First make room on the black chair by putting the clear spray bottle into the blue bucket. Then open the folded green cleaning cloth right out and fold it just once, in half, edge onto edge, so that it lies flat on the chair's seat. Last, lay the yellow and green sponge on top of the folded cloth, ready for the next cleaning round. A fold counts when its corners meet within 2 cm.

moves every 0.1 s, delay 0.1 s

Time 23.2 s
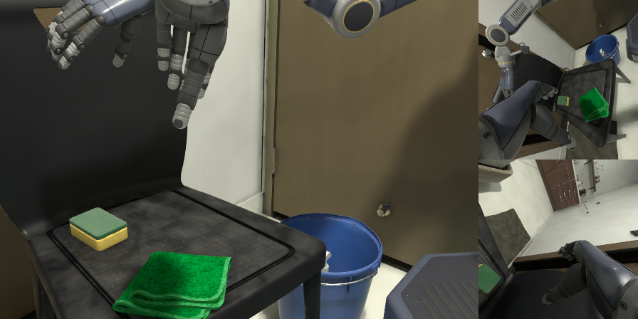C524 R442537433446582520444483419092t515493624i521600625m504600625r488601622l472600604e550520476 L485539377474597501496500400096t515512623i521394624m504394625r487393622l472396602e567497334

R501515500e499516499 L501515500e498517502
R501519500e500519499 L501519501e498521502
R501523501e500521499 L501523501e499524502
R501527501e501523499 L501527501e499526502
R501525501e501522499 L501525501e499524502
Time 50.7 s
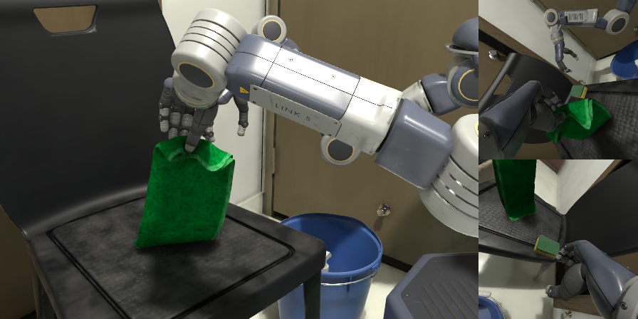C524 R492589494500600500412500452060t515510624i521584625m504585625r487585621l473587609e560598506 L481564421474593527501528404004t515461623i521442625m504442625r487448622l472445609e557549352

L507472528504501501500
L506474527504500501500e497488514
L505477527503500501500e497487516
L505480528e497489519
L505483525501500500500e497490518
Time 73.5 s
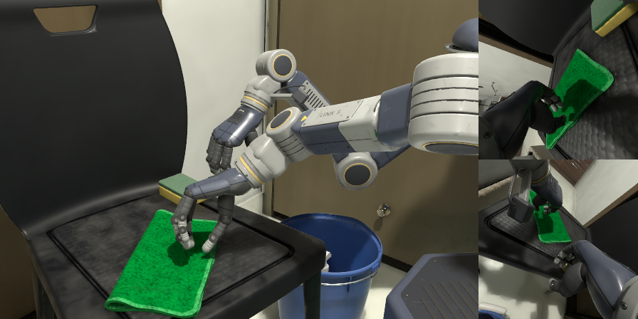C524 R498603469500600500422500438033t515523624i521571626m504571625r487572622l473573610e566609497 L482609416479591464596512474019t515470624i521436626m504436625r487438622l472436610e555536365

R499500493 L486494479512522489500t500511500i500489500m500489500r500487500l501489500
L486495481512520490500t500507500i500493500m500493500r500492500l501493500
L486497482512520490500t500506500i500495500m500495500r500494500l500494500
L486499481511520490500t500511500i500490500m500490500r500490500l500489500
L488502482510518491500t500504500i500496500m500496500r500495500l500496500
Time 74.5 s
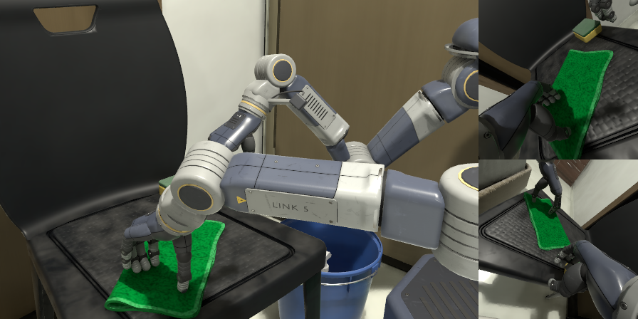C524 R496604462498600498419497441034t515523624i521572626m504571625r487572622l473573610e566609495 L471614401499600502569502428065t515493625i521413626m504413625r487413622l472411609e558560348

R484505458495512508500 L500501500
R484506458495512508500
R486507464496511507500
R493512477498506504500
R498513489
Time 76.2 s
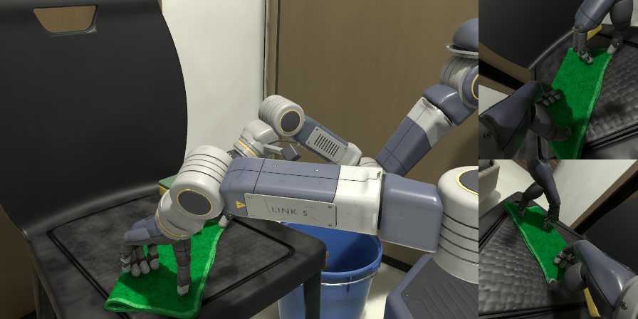C524 R486613440483598493410482461034t515523624i521572626m504571625r487572622l472573610e571615484 L471614401499600502569502428066t515494624i521413626m504413625r487413622l472411609e558561348

R510503490500505500500 Lm501499501
R512502489500506499500t501497501
R513502487500506499500t502497501
R513502485500506500500t502496501
R513502484500507500500
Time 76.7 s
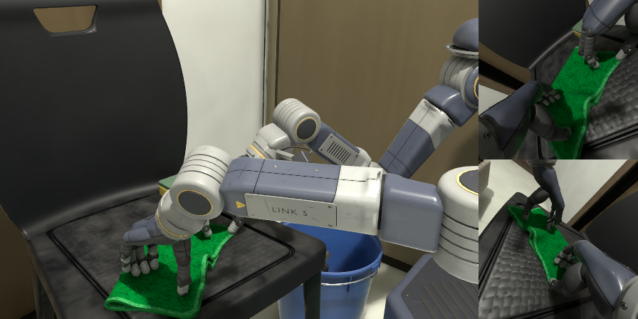C524 R491614434483598495406482470032t514524624i521572626m504571625r487572622l473573610e573616481 L471614401499600502569502428066t515494624i521413626m505412626r487413622l472411609e558561348

R512502484500507500500t502496501 Lm499500500
R510503484500507500500t502495501
R509503484500506500500 Lm499500499
R507503488500504499500t503495500 Lt499501499
R504503495500502499500
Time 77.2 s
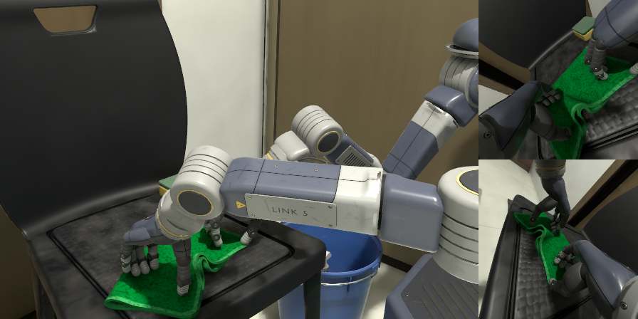C524 R496614426482598497403482482033t514523624i521572626m504571625r487572622l473573610e574616476 L471614401499600502569502428066t515494624i521413626m504412625r487413622l472411609e558561348

hold
Lt499500500
hold
Rt502496501 L501494500t499500501
L501485500t499497501m500502501r500502500l500501500e499489500
R499502505500497500500 L503476498500498501500t500495501m500501501r500505500l500505500
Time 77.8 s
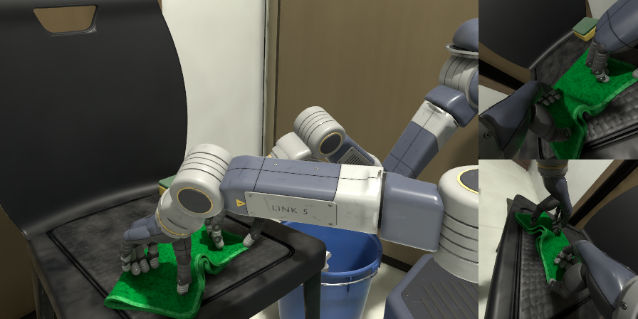C524 R497614425483598497403483483034t515522624i521572626m504571625r487572622l473573610e574616475 L471613401499600502569502428067t514494624i521413626m504412625r487413622l472411609e558560348

R495502513500494500500t501496501 L507471495499495500500t501484499i499506500m500503500
R492502519500492500500t499496501 L513475491499491499500t501501500i500499500m500501500r500501500l500501500
R491503520500490500500 L519483487499487499500t500497500i500506500m500509500r500506500l500507500
R491503520500489500500t497498501 L520490485499486499500t500491500i500511500m500512500r500512500l500513500
R491503521500488500500t496498500 L518492488500488499500t500489500i500511500m500512500r500512500e515481483
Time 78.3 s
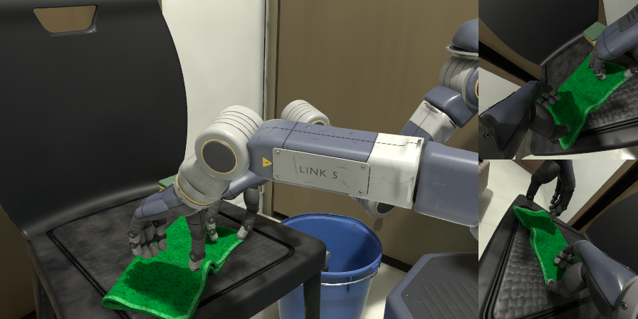C524 R493613432484598494406483469036t518521625i521572626m504571625r487572622l473573610e574617479 L477601395499600500580501440053t515486625i521418626m504419626r487420622l472420609e563550340

R500503518500487501500t496498500 L511496493500492499500t500496500i500507500m500506500r500505500l500505500
R514503514500486501500t496498500 L504498497t500497500i500506500m500505500r500503500
R521503510500488500500t497498500 Lt501492498i500506499m500503499
R522503506500491499500 Lt500499500i500503500m500502500r500501500
R516503503500494499500 Lt500501500
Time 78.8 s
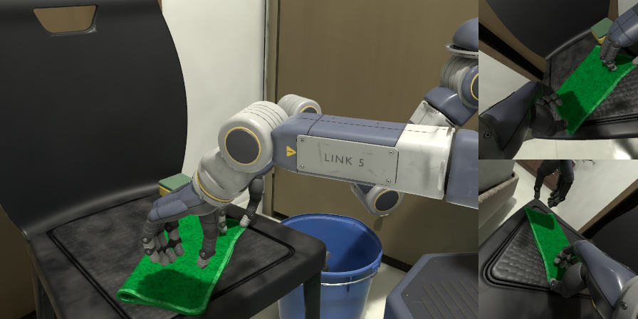C524 R498614440485598491416482449033t514524624i521572626m504571625r487572622l472573610e577619485 L481599393500600500585500448028t515474624i521431625m504430625r487430622l472428609e568544335

R507502502500497500500t500495501 L501500501t500502501i500499500
R502502501
Rt501494501
hold
R502494502t502494501 L500501501499505502500
R503482503i500499500r500499500 L499503502499513504500t500501500
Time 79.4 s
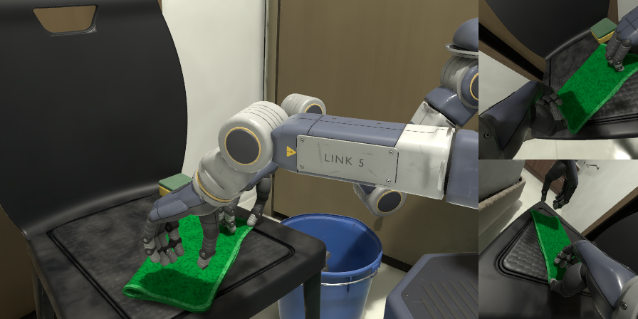C524 R501614440485598490418482446033t513524624i521572626m504571625r487572622l473573610e579620486 L481600393500600500585500448030t515475625i521430625m504431626r487430622l472428609e568544335

R504473506496506501500t501498500 L498504502499520505500
R507471509490515503500t500503500m500499500 L497506502499525506500
R509476510485521505500t500504499 L497507503498528507500e494522506
R510484510482525506500t500504499i500499500r500499500l500499500 L497508503498529508500m500499500
R510489509482527506500 L497507503498529509500
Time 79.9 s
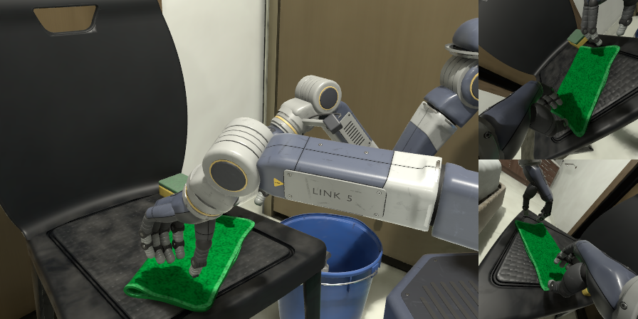C524 R503601443478596480410472466035t515521625i521571626m504571625r487571622l472573610e579621485 L479603394490599500558506419031t515476625i521430625m504431626r487430622l472428609e566555336

R510492509482527505500m500499500 L497508503498530508500
R510493508481527506500t500503500i500498500 L497508503498530508500
R510494508481527506500t500499500i500499500r500499500 L497509503498529508500i500499500r500499500e486506525
R511493507482527506500t500502500i500498500m500499500 L497511502498526507500e485501528
R511493507482527506500t500501500i499500500l500499500 L497513501498522506500
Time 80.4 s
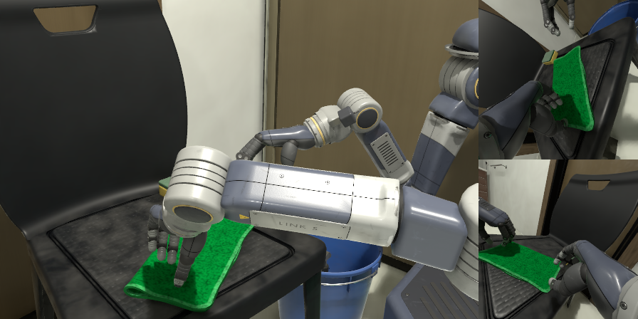C524 R508596448453581466412460527030t515524624i521569626m504569625r487570622l472572610e595628482 L477607396476597507504508400031t515476625i521430625m504430626r487430622l472428609e560563345

R510494507481527506500t500503500i500498500 L499515501499514504500
R509494507481527506500t500501500i500500499m500499500r500499500l500499500 L500515501
R509494506482527505500i500500499 L500510500
R509494505482527505500i500501500r500499500l500499500
R509494505481527506500t500503500i500498500 Lt500501500
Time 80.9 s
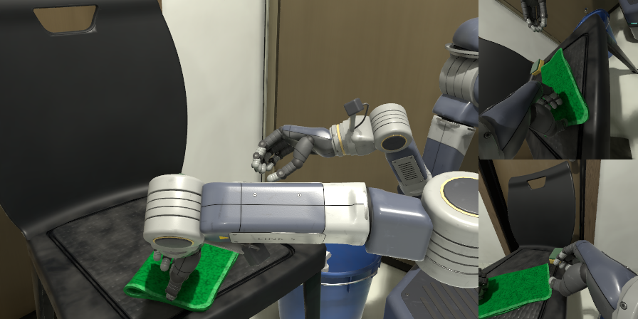C524 R512592452427563472444471578027t515526624i521568625m504568625r487569622l472571610e601629479 L476614396472595512482507402032t515476625i521430625m504430626r487429622l472428609e556565354

R509494505481527506500t500499500i500501500 L501502500500500500500
R508495505483524504500t500502500i500499500m500499500l500499500e481491484
R506496504486521503500t500499500
R503497503491514502500 Lt501501500
hold
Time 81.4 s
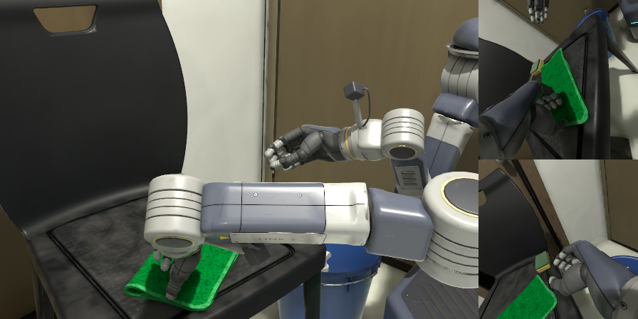C524 R516588455412548492490498599025t515527624i521567625m504567625r487568622l472570610e593626471 L476614397472595512482507402032t514476624i521430625m504430626r487429622l472428609e556565354

R501499500
hold
Ri500501500 Lt501500500i500502500m500503499r500502500l500502500
R500500500 Lt501496500i500505500m500506499r500505500l500505500
Lm500505500r500505500l501505500
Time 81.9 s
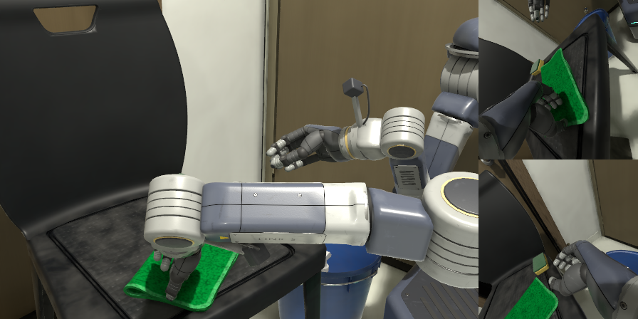C524 R517588455412547494494500600026t515526624i521567625m504567625r487568622l472570610e592625469 L476614397472595512482507402031t515476624i521430625m504430625r487429622l472428609e556565354

Li500505500m500504500r500505500l501505500
Lt501496500i500505500m500504500r500505500l500505500
Li500506500m500505500r500505500l500505500
Lt500496500i500506500m500505500r500505500l500505500
Lt500496500i500507499m500505500r500505500l500505500
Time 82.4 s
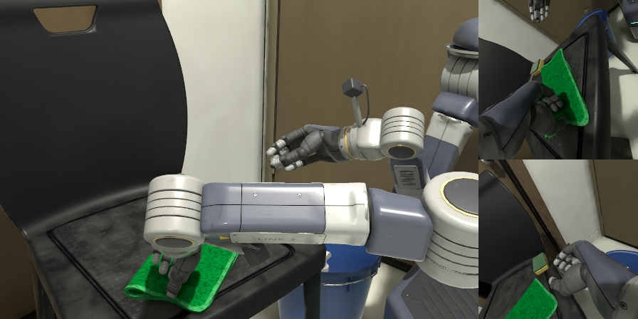C524 R517588455412547494494500600026t515526624i521568625m504567625r487568622l472570610e592625469 L476614397472595512482507402019t515472624i521437626m504438625r487438622l472436609e556565354

Lt500496500i500507499m500505500r500506500l500505500
L501494502t501496500i500506500m500505500r500506500l500505500
L502483506501498499500t501495500i500505500m500505500r500506500l500505500
L503471510502497499500t501495500i500506500m500505500r500506500l500506500
L504463513503497500500t500495500i500507499m500506500r500506500l500506500
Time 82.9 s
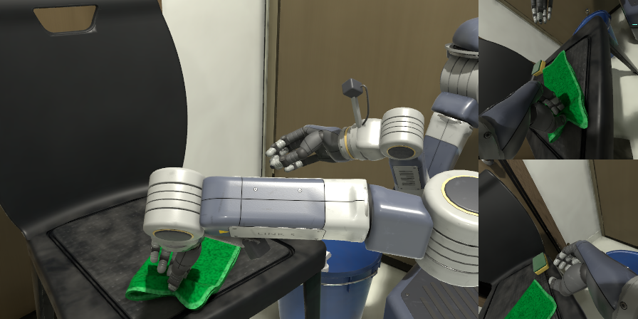C524 R517588455412547494494500600026t515526624i521568625m504567625r487568622l472570610e592625469 L476611398473595512483508402007t515467624i521445626m504446625r487447622l472445609e556564353

L504459515504497500500t500493500i500508498m500506500e501484495
L504460515504497499500t501495499i500506498m500503499l501503500e500482498
L504461516503497499500t501489497i499508497m501504498
L505462518504497499500t502482494i499511496m501505497
L506462520505498500500t502479493i499513495m501506497
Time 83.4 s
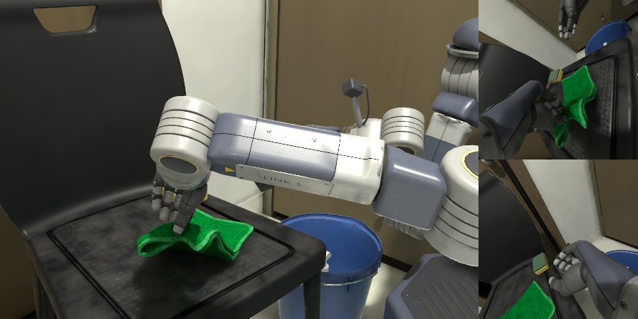C524 R517588455412547494494500600026t515526624i521568625m504567625r487568622l472570610e592625469 L478590406473595516489514402003t514467626i521448626m504450626r487452622l473451610e557556351

L505464520505498500500
L505465521506498499500e498487506
L506466523506498499500e500487505
L507468524506498500500e498490505
L508469525506499500500e500493505
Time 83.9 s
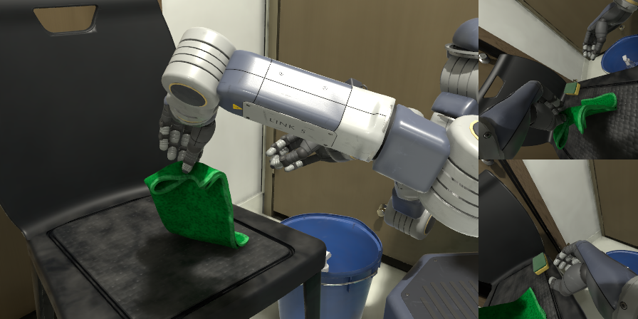C524 R517588455412547494494500600026t515526624i521568625m504567625r487568622l472570610e592625469 L481570418474593525494524403002t515466625i524449626m504450626r487453622l473451610e557549352

L507469525506498500500e499491506
L507469525506498500500e499491507
L506471524506499500500e500492508
L506473523506499500500
L506475523505499500500
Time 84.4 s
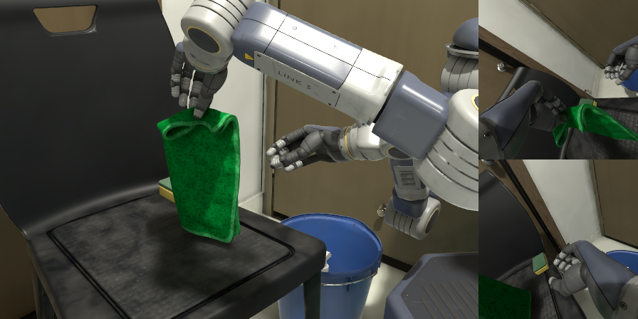C524 R517588455412547494494500600026t515526624i521568625m504567625r487568622l472570610e592625470 L484553432473590534496535406002t515466625i524449626m504450626r487453622l473451610e556543356

L506477522504499501500
L505480522
L505483521501500500500
L504485521
L503487519
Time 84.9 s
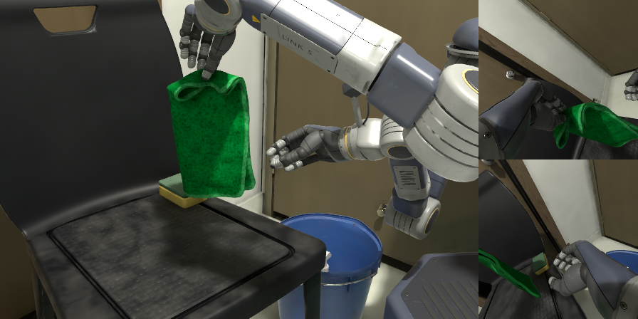C524 R517588455412547494494500600026t515526624i521568625m504567625r487568622l472570610e592625469 L487541444473588539498540409002t514466625i524449626m504450626r487453622l473451610e555539363

L503491512
L502496504
hold
hold
hold
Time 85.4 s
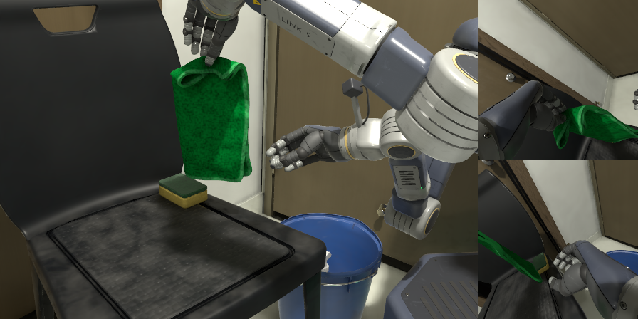C524 R517588455412547494494500600026t515526624i521568625m504567625r487568622l472570610e592625469 L488538449473588539498540409002t514466625i524449626m504450626r487453622l473451610e555536367

hold
hold
hold
hold
hold
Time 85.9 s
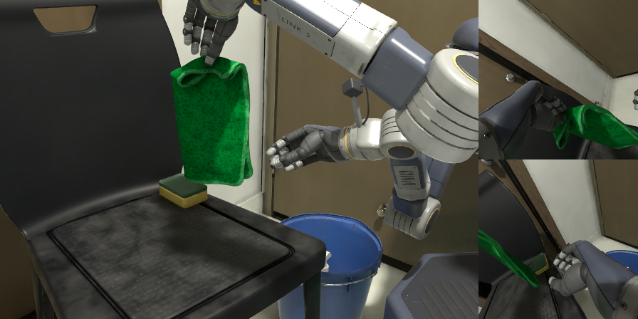C524 R517588455412547494494500600026t515526624i521568625m504567625r487568622l472570610e592625470 L488538449473588540498540409002t514466625i524449626m504450626r487453622l473451610e555537367

hold
hold
hold
hold
hold
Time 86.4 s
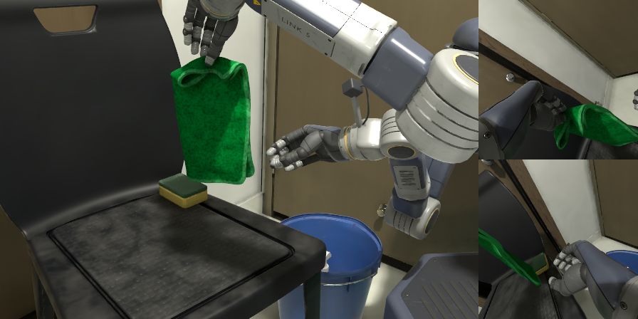C524 R517588455412547494494500600026t515526624i521568625m504567625r487568622l472570610e592625470 L488538449473588540498540409002t514466625i524449626m504450626r487453622l473451610e555537367

hold
hold
hold
hold
hold
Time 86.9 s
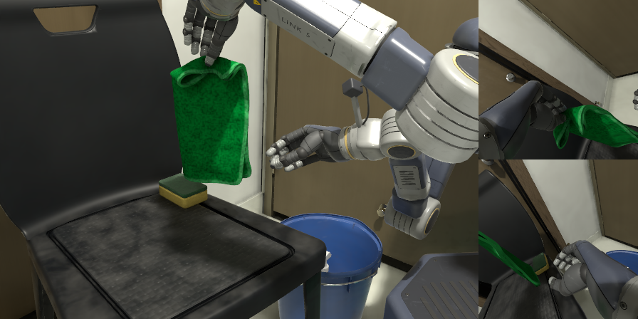C524 R517588455412547494494500600026t515526624i521568625m504567625r487568622l472570610e592625470 L488538449473588540498540409002t514466625i524449626m504450626r487453622l473451610e555537367

hold
hold
hold
hold
hold
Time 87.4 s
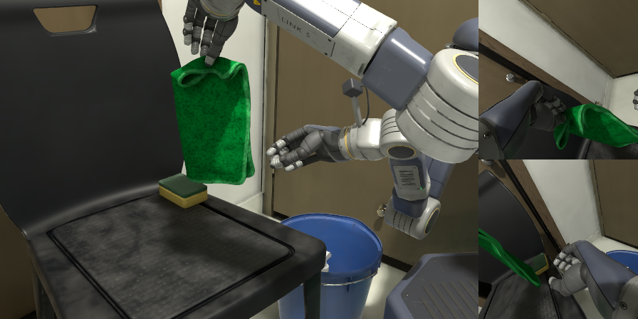C524 R517588455412547494494500600026t515526624i521568625m504567625r487568622l472570610e592625470 L488538449473588540498540409002t514466625i524449626m504450626r487453622l473451610e555537367

hold
hold
hold
hold
hold
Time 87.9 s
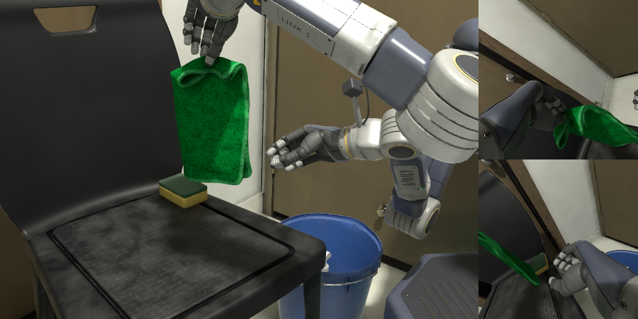C524 R517588455412547494494500600026t515526624i521568625m504567625r487568622l472570610e592625470 L488538449473588540498540409002t514466625i524449626m504450626r487453622l473451610e555537367

hold
hold
hold
hold
hold
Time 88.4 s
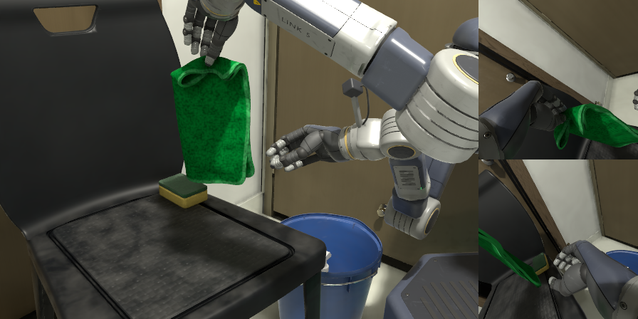C524 R517588455412547494494500600026t515526624i521568625m504567625r487568622l472570610e592625470 L488538449473588540498540409002t514466625i524449626m504450626r487453622l473451610e555537367

hold
hold
hold
hold
hold
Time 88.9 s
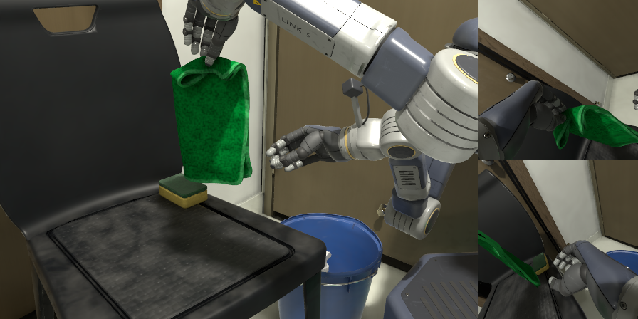C524 R517588455412547494494500600026t515526624i521568625m504567625r487568622l472570610e592625470 L488538449473588540498540409002t514466625i524449626m504450626r487453622l473451610e555537367

hold
hold
hold
hold
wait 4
R496500491500500504500
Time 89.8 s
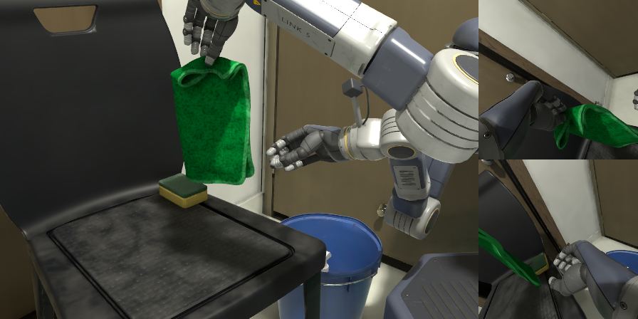C524 R517588455412547494494500600026t515526624i521568625m504567625r487568622l472570610e592625470 L488538449473588540498540409002t514466625i524449626m504450626r487453622l473451610e555537367

R491500483500500508500
R489500482499500508500
R488501484499500507500
R489502490
R490502496
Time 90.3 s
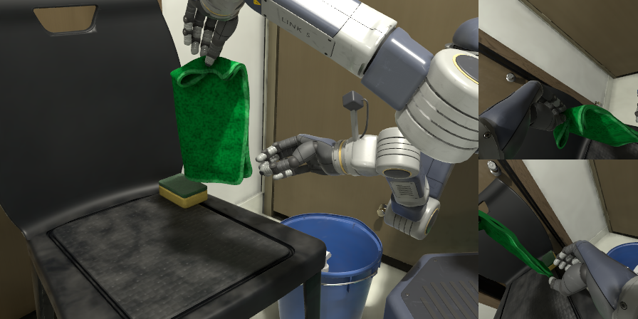C524 R511588447407536494494500600026t515526624i521568625m504567625r487568622l472570610e591624468 L488538449473588540498540409002t514466625i524449626m504450626r487453622l473451610e555537367

R490503500
R491504500
hold
R499500500500500501500
hold
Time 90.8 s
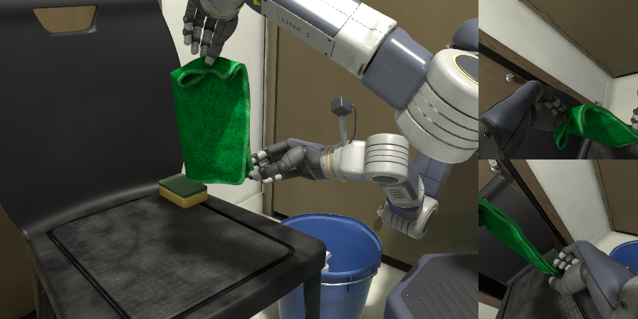C524 R506590447407536494494500600026t515526624i521568625m504567625r487568622l472570610e590624468 L488538449473588540498540409002t514466625i524449626m504450626r487453622l473451610e555537367

hold
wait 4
R499500501
R496502502t500503500i500497500m500496500r500496500l500495500
Rt500504500i500496500m500495500r500495500
Ri500496500m500495500r500495500l500494500
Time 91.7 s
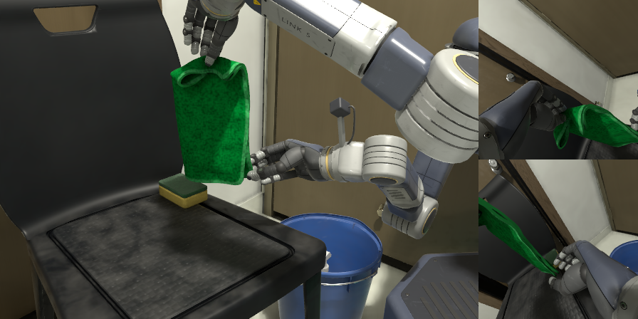C524 R505590447407536494494500600025t515527624i521567625m504566625r487567622l472569610e590624468 L488538449473588540498540409002t514466625i524449626m504450626r487453622l473451610e555537367

Rt500504500i500496500m500495500r500495500l500493500
Ri500496500m500495500r500495500l500494500
Rt500503500i500496500m500495500r500495500l500493499
Rt500503500i500496500m500495500r500495500l501493499
Rt500504500i500496500m500495500r500495500
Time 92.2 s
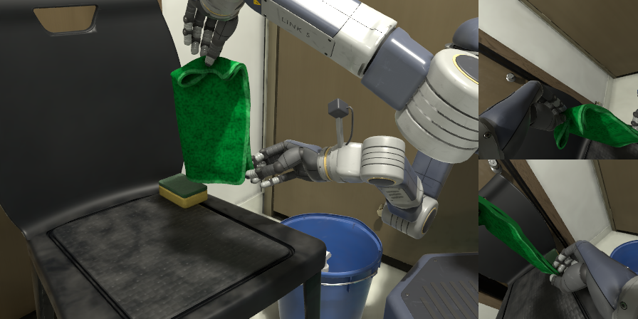C524 R505590447407536494494500600012t515532624i521560625m504558625r487559622l472558609e590624468 L488538449473588540498540409002t514466625i524449626m504450626r487453622l473451610e555537367

Rt499504500i500496500m500495500r500495500
Rt499504500i500495500m500496500r500495500
Rt500504500i500495500m500495500r500495500l500496500
Rt500504500i500495500m500495500r500495500
Rt500505500i500494500r500496500
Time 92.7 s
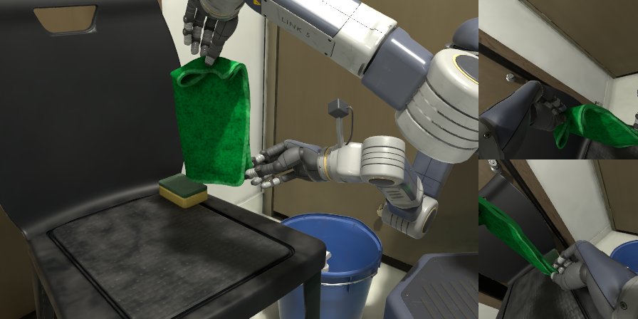C524 R505590447407536494494500600000t515538624i521554626m504550626r487551622l473552609e590624468 L488538449473588540498540409002t514466625i524449626m504450626r487453622l473451610e555537367

Rt500506500i500494499
Rt500508499i500494498
Rt501510497i499493498m500496498
Rt502517494i498490496m501494497
Rt502522491i498487495m501493496
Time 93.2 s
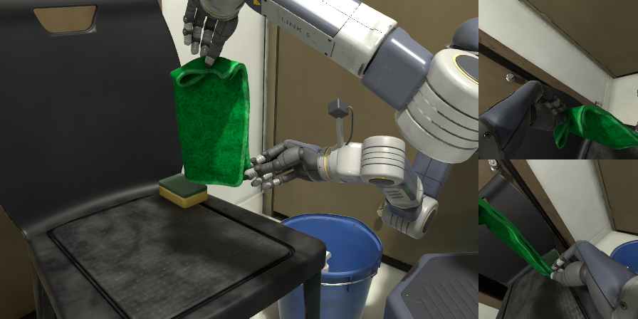C524 R505590447407536494494500600000t515538626i522552626m504549626r487547622l473549609e590624468 L488538449473588540498540409002t514466625i524449626m504450626r487453622l473451610e555537367

hold
hold
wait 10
R499489504506498498500 L501499492e503498493
R497479508513496496500 L501499484
R495473510516496494500 L502498481
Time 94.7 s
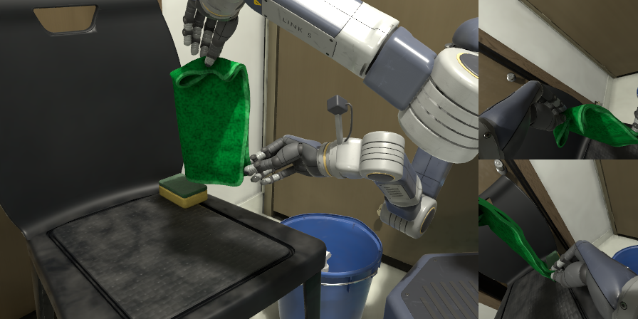C524 R505587448408538495492494599000t514538625i522550626m504547626r487547622l473549609e589623468 L488538447473588539498540409002t514466625i524449626m504450626r487453622l473451610e555536366

R494471511517496494500 L502499481
R495471511518495494500 L501499481
R495471511518495494500 L501499481
R495469509518495494500 L502499481
R495469507519495494500 L502499481
